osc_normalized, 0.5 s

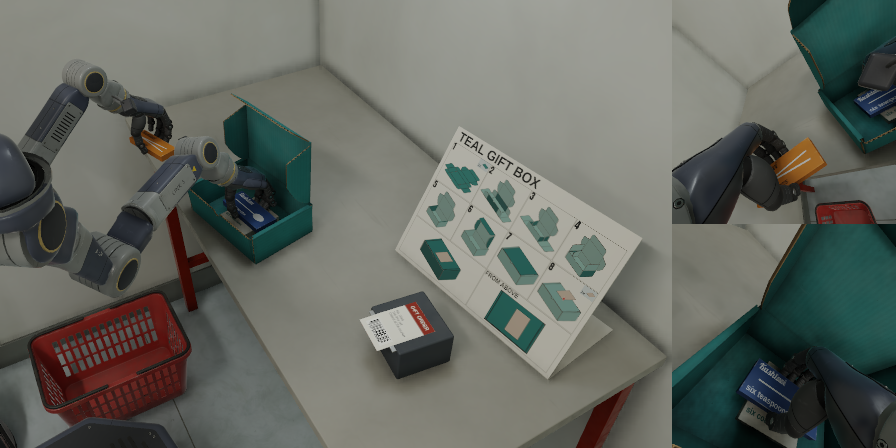R 574 86 835, -1 0 -100, 100 6 -1, 49, tips 15 11 124, 21 75 125, 4 75 125, -12 75 122, -28 88 109. L 473 310 933, 0 0 -100, -99 -15 0, 39, tips 15 -17 124, 20 -72 125, 4 -72 125, -12 -71 122, -28 -68 109. Base. Camera 21 -927 1774, 47 59 -66, 78 -63 0

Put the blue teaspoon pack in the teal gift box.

[0.001, -0.002, -0.015, 0.000, 0.000, 0.000, -0.10, -0.005, -0.167, 0.026, 0.005, 0.106, 0.018, -0.002, 0.048, 0.005, 0.001, 0.038, 0.005, 0.001, 0.004, -0.004, 0.000, 0.000, 0.000, 0.000, 0.000, 0.000, 0.49, 0.000, 0.000, 0.000, 0.000, 0.000, 0.000, 0.000, 0.000, 0.000, 0.000, 0.000, 0.000, 0.000, 0.000, 0.000, 0.000, 0.000, 0.000]
